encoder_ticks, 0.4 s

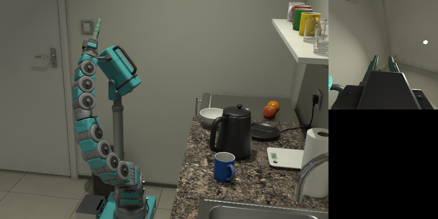R joints -102 -15 -17 18 -28 9 -21, -101 54 1432, 7 67 74, 29 -72 63, 30. Torso joints 209. Camera 451 -1641 1722, -14 92 -37, 99 15 2
888,1877,1851,2249,1728,2147,1810,30,209

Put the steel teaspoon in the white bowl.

1119,1854,1927,2277,1701,2116,1966,30,209
